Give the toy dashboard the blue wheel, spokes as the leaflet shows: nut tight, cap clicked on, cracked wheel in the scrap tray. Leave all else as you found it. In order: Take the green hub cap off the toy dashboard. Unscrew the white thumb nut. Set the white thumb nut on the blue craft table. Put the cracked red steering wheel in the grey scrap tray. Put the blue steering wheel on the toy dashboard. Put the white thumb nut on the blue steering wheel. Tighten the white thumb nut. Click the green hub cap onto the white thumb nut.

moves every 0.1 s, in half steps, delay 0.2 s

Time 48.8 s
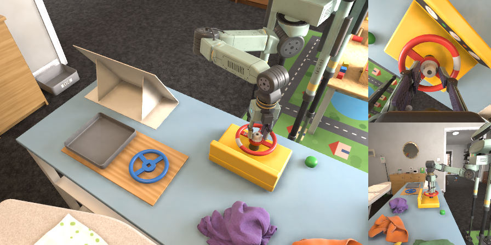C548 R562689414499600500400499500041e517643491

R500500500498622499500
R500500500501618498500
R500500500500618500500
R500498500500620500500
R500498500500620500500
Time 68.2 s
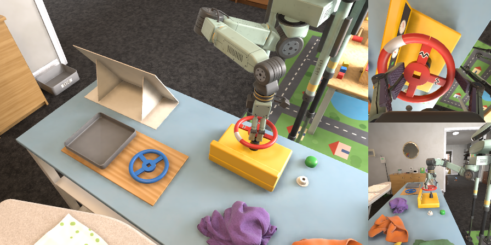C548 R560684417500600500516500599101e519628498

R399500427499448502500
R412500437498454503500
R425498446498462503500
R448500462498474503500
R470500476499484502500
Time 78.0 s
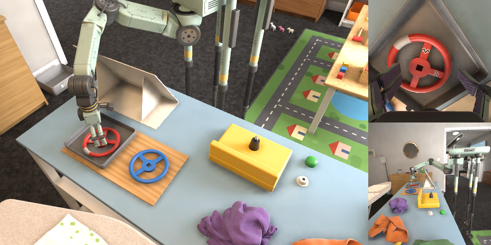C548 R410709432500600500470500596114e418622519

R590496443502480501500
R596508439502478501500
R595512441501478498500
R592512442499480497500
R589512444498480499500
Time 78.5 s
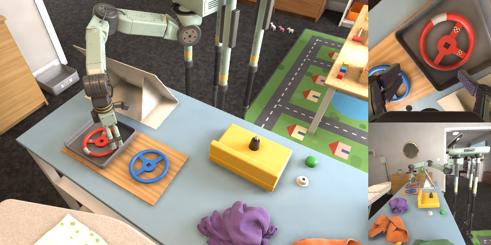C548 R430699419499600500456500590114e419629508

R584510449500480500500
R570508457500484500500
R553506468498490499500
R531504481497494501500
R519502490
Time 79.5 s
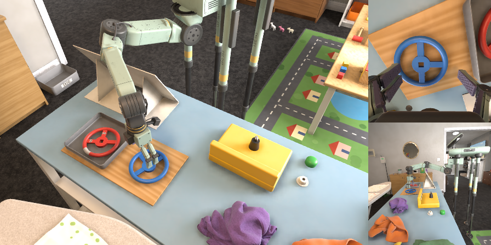C548 R458703402500600500438500578114e429633487

Re506482501
Re516456500
R500500500e525440500
Re532438500
Re536444497
Re539446496
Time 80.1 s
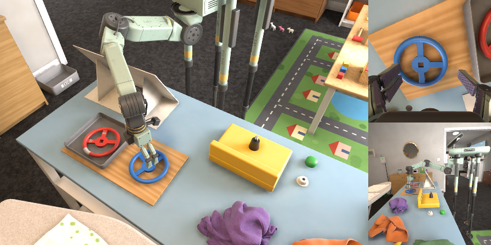C548 R458703402500600500438500578114e432625487

Re540450495
Re530464496
hold
hold
R501518503e490514501
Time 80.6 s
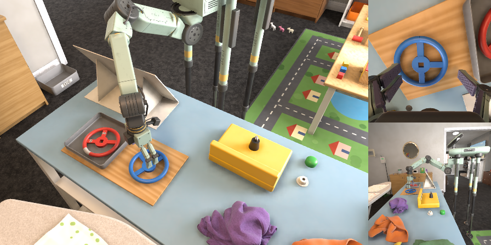C548 R458703402500600500438500578114e442612486

R503536504e479530500
R503548504e474542497
R501552503e473546494
R500546500e475544495
R500532500498500499477e480538498
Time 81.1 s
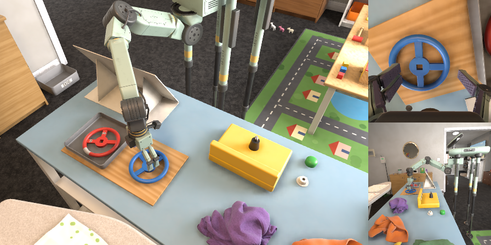C548 R458708402500600500438500578114e439617485

R500516500
hold
hold
hold
hold
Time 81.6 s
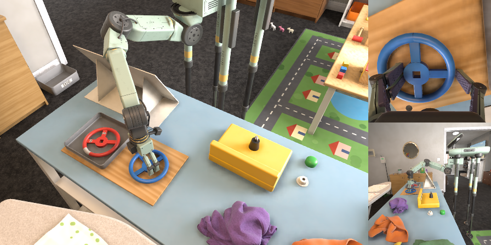C548 R458717402501600500438501578101e435625485

R500496500
R500482500e493506505
R502460501500502500500e485508510
R499434506502514501500e481506517
R499414511500530500500e478506522
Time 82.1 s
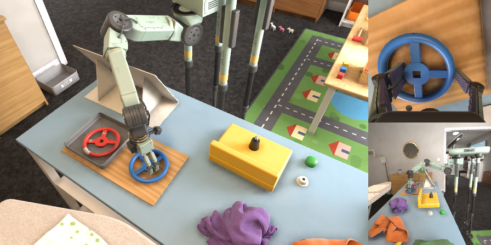C548 R458715402500600499438501578100e434625485

R495412520500562500500e470516529
R492418530501594498500e469518531
R492434535501612498500e478504531
R495448534503610499500e483500527
R495458529503598499500
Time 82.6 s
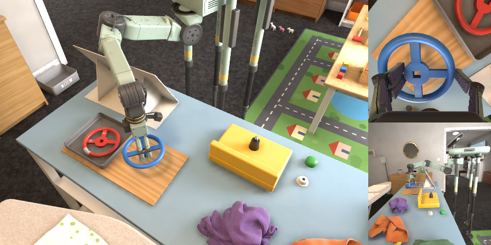C548 R457694407500600499479501598100e427628493

R495466525500582500500e489498519
R496476519500558500500
R499486511501534498500
R500494504502516501500
R499498502
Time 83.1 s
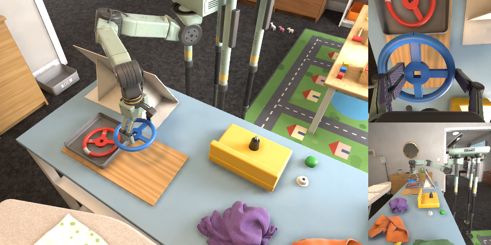C548 R456683414500600499558501581100e424627499

R500500500500500500500
hold
hold
B499502500
B496506501
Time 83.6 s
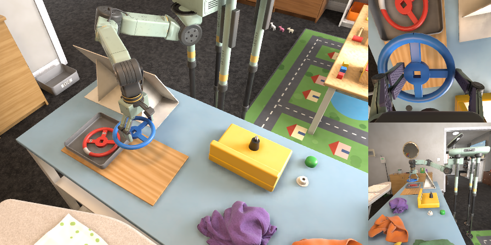C548 R456682415500600500564500577100e424626499

B492512502
B488516504
B485521504
B483525505
B481528505
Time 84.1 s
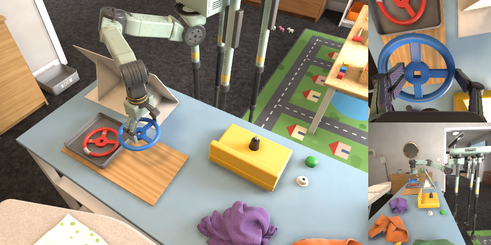C548 R460682413500600500564500577100e429626497

B478532506
B476535507
B474538508
B472539508
B472540508
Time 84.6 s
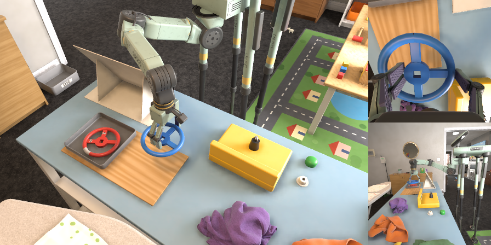C548 R484682406500600500562500579100e450626490

B471541508
B471542508
B470543509
B470543509
B471542508
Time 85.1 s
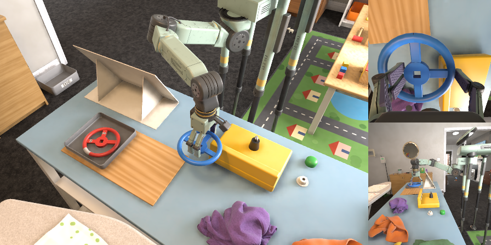C548 R516682398500600500559500580100e479626481

B472540507
B474537507
B475535507
B478533507
B480530506
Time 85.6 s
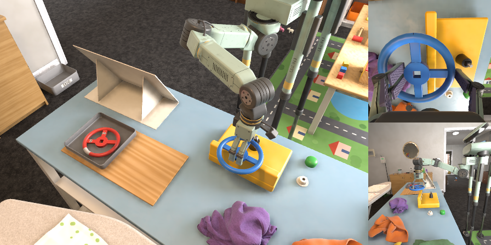C548 R548682391500600500557500582100e509626472

B482526505
B484522504
B488517504
B491513503
B494509502
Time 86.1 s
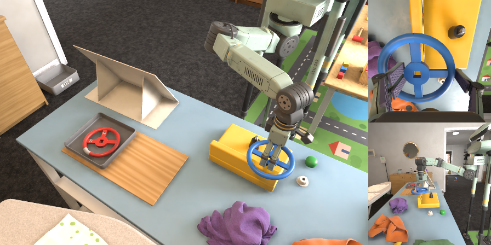C548 R570682386500600500555500583100e529626467

hold
hold
hold
hold
hold
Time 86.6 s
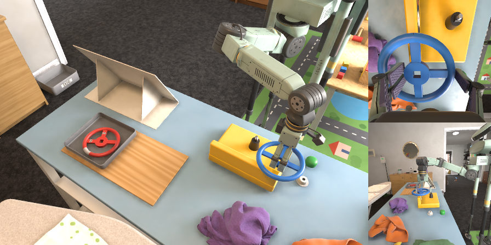C548 R576682385500600500555500584100e535626465

R495500518
R487500539
R480500569e459510557
R470500593e448526576
R465500607
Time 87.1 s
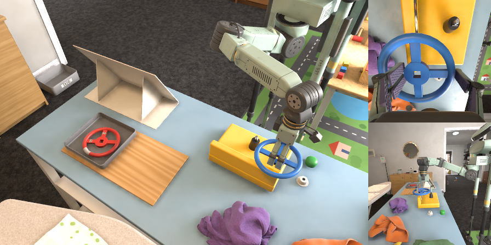C548 R575683389500600499555501584100e532625469

R465504607
R473516588
R483530564
R490534534
R497528510
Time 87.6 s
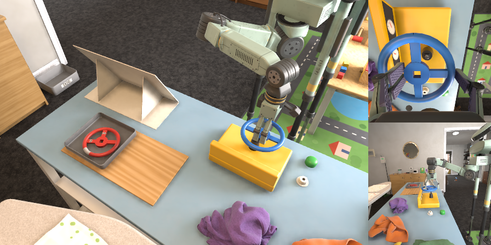C548 R567684415500600499555501584100e520629493

R499516502
hold
hold
hold
R500508500
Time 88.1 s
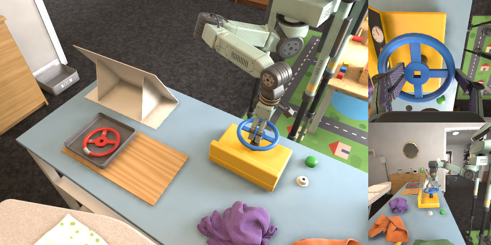C548 R566690419500600500555500584100e519632496

R500518500500502500500
R500520500
R498520499
R498518499
R500516500
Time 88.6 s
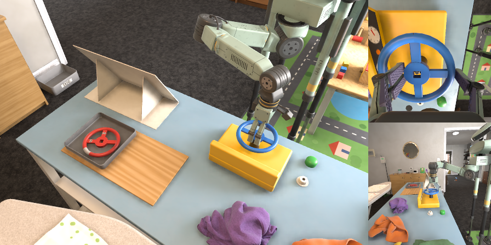C548 R565693419500600500555500583100e518633496

R500516500
R499514502
hold
hold
R500502500
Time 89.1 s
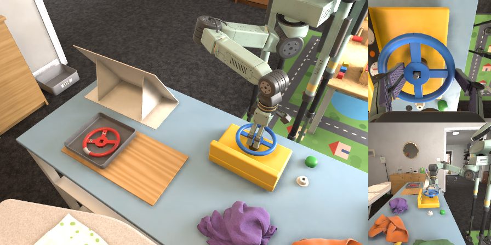C548 R565697419500600499555501583100e518635496

hold
R500502500500500500514
hold
R500502500
hold
R500498500
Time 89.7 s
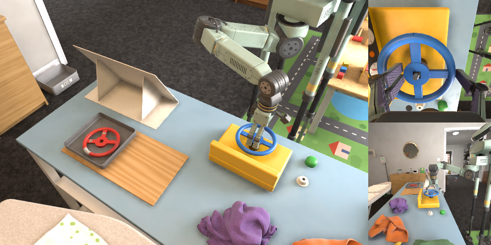C548 R565698419500600499555501583110e518635496

R500482500
R504462497500496500500
R511438488500484500500
R525426475500466500460
R550450452502432501460
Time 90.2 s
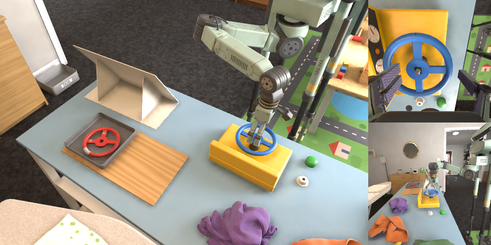C548 R566692419500600499553501585115e518633496

R571484430502402501460
R579506421500392500460
R580508419500390500460
R582506420500390500460
R582510420498390499461
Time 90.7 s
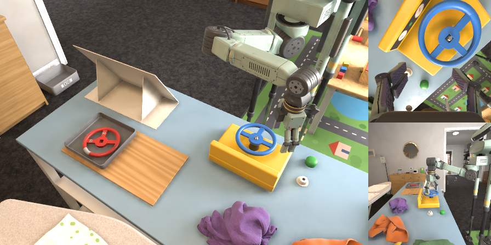C548 R580684404500600500488500599095e525634476

R575532428498398499500
R565554438497412501500
R540572461497446501500
R515576486497480501500
R501560498498496499500
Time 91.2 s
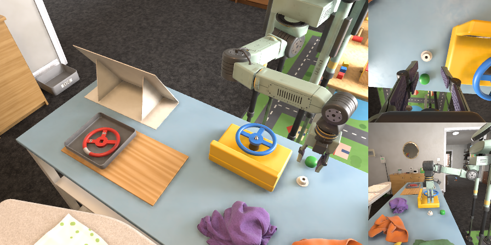C548 R602692383500600501409500542047e541642451

R500536500
R500516500
R498504499
hold
hold
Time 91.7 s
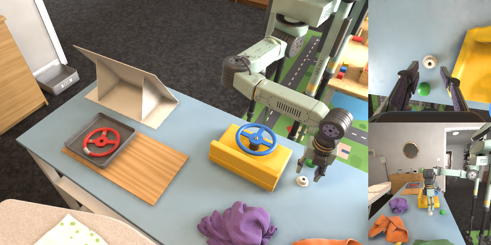C548 R602704383500600500408500538047e541648449

R500500500
hold
R500508500
R500520500
R501534498
R501544498
R500540500
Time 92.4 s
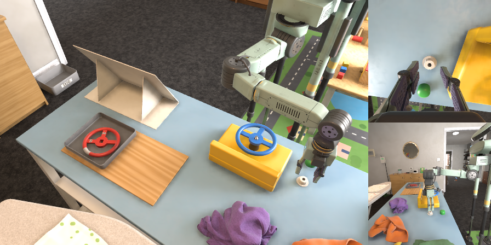C548 R602706382500600500408500539047e541649449

R500530500
R502520501
hold
hold
R500498500500500500472
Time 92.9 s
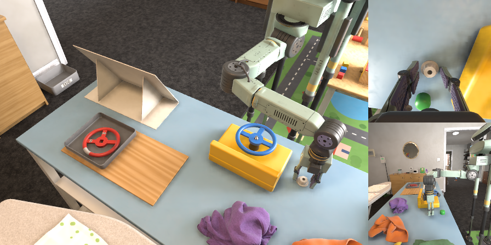C548 R602715382500600500408500539047e541654449

hold
R500500500
hold
hold
hold
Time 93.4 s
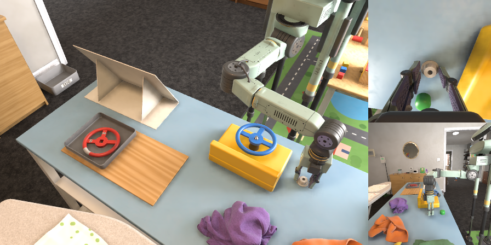C548 R603715382500600500408500539040e541654449

hold
hold
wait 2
R500486500
R500466500
R500436500
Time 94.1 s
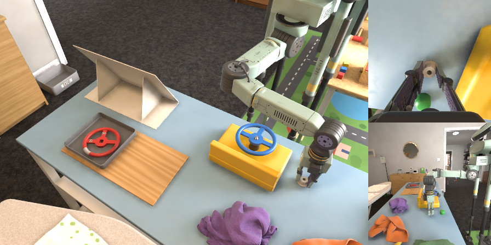C548 R602715382500600500408500539027e541654449

R499412502
R498396503
R491396509500496500500
R466412524500482500500
R441436545500470500500e459466553
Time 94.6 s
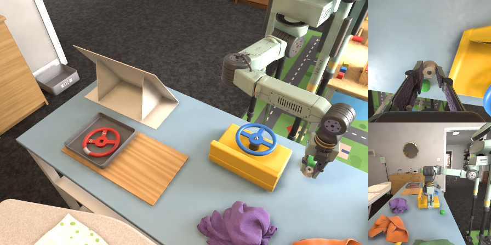C548 R602699383500600500408500539027e542644450

R422464562500460500500e444470574
R416490568502456501500
R411502569502454501500
R408502570502454501500
R414500567502456501500
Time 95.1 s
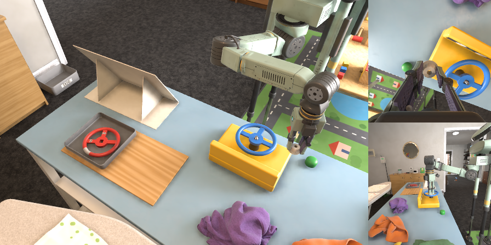C548 R587681395500600499401500511027e531636465

R423502560502460501500e464502581
R437514547502468501500e476488571
R457522531502478501500
R478524515502488501500
R491522504
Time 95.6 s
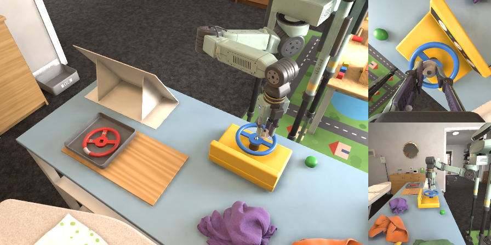C548 R565682412500600499404500473027e519639488

R499514502
hold
R500500500
hold
hold
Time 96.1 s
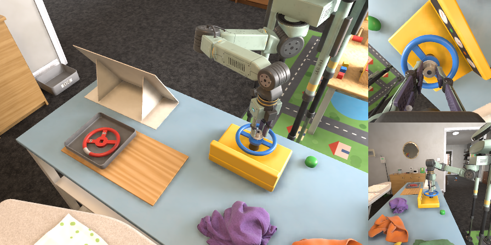C548 R562686414500600500405500468027e518641491

hold
R500508500
R497514501
R497516501
R498512499
R500508500
R500506500500508500500
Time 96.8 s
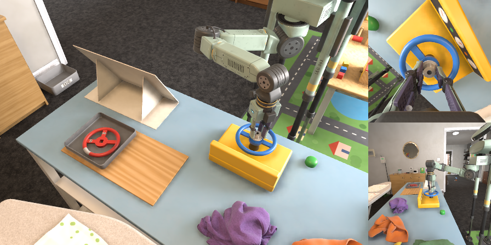C548 R562688414500600500405500468027e517642491

R499506502501548498500
R499506502501594498500
R499506502500614500500e504466509
R501504503502620501500
R501504503500618500500
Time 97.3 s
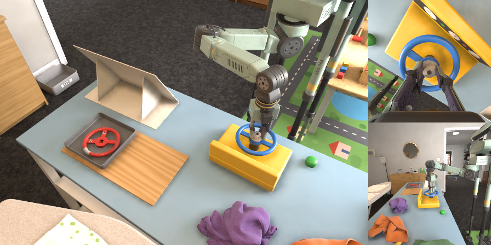C548 R562689414500600500400500503027e517640492

R501504503500620500500
R502504501501622498500
R502504501501620498500
R502504501501620498500e506484501
R502504501501618498500e504494500
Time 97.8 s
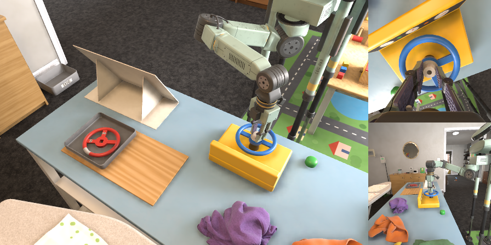C548 R562689414500600499458501591027e519631494

R502504501500618500500e499508497
R503504499500620500500e499504497
R501502498501620498500e503490499
R501502498501618498500e501500498
R500502500500618500500e503498499
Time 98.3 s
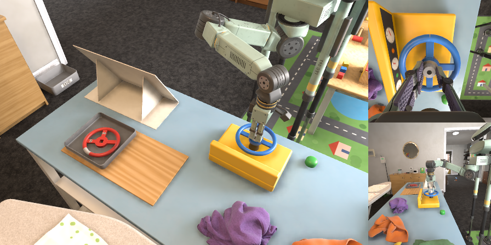C548 R562689414499600500563501578027e520629494

R500502500500620500500e498506499
R500502500500618500500e498500499
R500502500500616500500e498502499
R500502500500620500500e500502500
R498502499500620500500e502498501
